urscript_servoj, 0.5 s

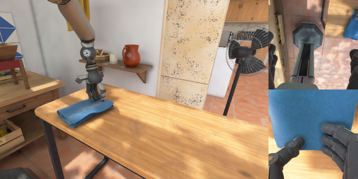R joints 88 50 -121 88 -67 -10 45, 508 -426 812, -2 -22 -97, 11 97 -22, 29, tips 0 -24 145, 23 22 146, 0 22 146, -23 22 146. L joints 151 -8 -122 75 -69 68 -102, 482 -64 1307, 0 0 -100, 0 -100 0, 126, tips 0 76 145, 23 -74 147, 0 -74 147, -23 -74 147. Torso joints 776. Camera 18 -933 1154, 79 47 -39, 52 -86 2
servoj([1.5387, 0.8781, -2.1052, 1.5315, -1.1654, -0.1666, 0.7879]) # right
rq_move(197) # right
set_thumb([0.000, -0.024, 0.145]) # right
set_index([0.023, 0.022, 0.146]) # right
set_middle([0.000, 0.022, 0.146]) # right
set_ring([-0.023, 0.022, 0.146]) # right
servoj([2.6285, -0.1434, -2.1275, 1.3132, -1.2080, 1.1846, -1.7760]) # left
rq_move(0) # left
set_thumb([0.000, 0.076, 0.145]) # left
set_index([0.023, -0.074, 0.147]) # left
set_middle([0.000, -0.074, 0.147]) # left
set_ring([-0.023, -0.074, 0.147]) # left
set_torso([0.776])

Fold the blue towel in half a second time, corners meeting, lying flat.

servoj([1.5537, 0.8846, -2.0975, 1.5455, -1.1857, -0.1643, 0.7932]) # right
rq_move(191) # right
set_index([0.023, 0.024, 0.147]) # right
set_middle([0.000, 0.025, 0.146]) # right
set_ring([-0.023, 0.023, 0.147]) # right
